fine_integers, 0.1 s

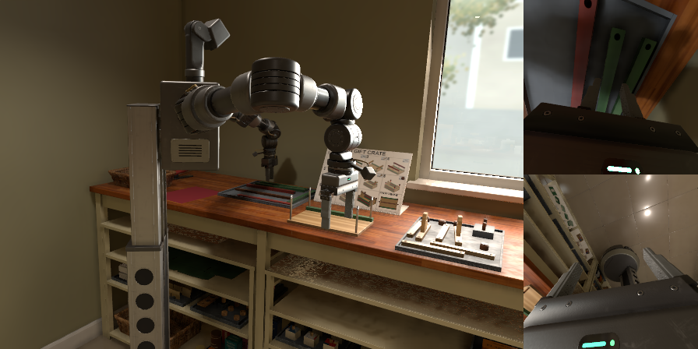R 436 -454 209, 0 0 -100, -70 -71 0, 110. L 416 791 59, 4 6 -100, 56 82 7, 35. Base. Camera 131 -1433 515, 11 98 -19, 99 -10 3
43556,-45398,20939,-29016,11942,6,11000,41633,79113,5864,9207,29764,1021,3517,0,0,0

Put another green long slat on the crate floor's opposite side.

43563,-45408,20932,-29015,11942,5,11000,41474,79020,4994,9145,29786,1021,3517,2,0,-3
